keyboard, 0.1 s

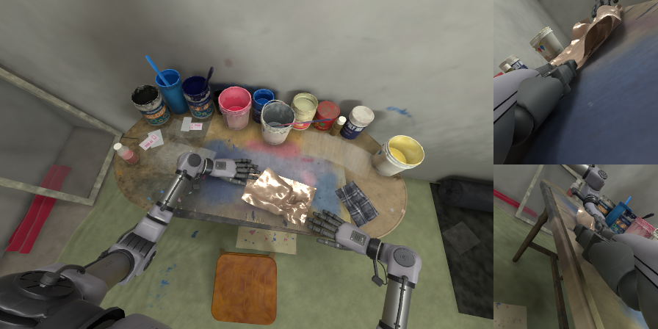R 294 766 67, -30 93 19, -79 -36 49, 25, tips 56 104 74, 30 143 97, 5 146 110, -20 145 97, -44 122 85. L -42 792 299, 39 92 1, -92 39 0, 30, tips 55 -104 74, 30 -143 96, 5 -154 102, -20 -145 97, -44 -122 85. Base. Camera 1248, 0 91 42, 100 0 0

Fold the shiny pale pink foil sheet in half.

R> d9 r5 s3 z4 middle 0 2 -2 L> x15 index 0 0 1
